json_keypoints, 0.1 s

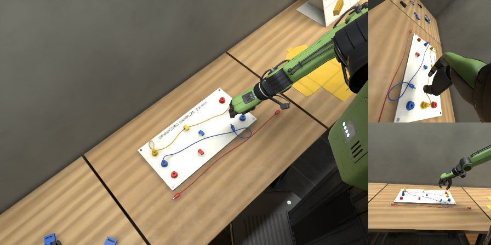R 243 -358 136, 11 -20 -97, 96 29 5, 17, tips 15 25 124, 15 69 125, 6 44 74, -10 40 66. Base. Camera 415 230 1104, 3 -51 -86, -100 4 -6
{"arm": {"points": [229.7, -333.9, 252.9, 225.1, -363.6, 135.3, 260.1, -353.1, 136.9], "thumb": [14.6, 24.8, 123.8], "index": [15.4, 68.7, 125.1], "middle": [6.0, 44.1, 74.5], "ring": [-10.3, 40.2, 65.9]}, "base": [0.0, 0.0, 0.000]}

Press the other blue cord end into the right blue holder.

{"arm": {"points": [240.2, -318.3, 250.0, 232.7, -356.8, 135.1, 268.3, -346.4, 135.3], "thumb": [14.7, 24.6, 123.8], "index": [14.4, 69.3, 125.0], "middle": [6.0, 43.9, 74.4], "ring": [-10.2, 40.0, 65.2]}}
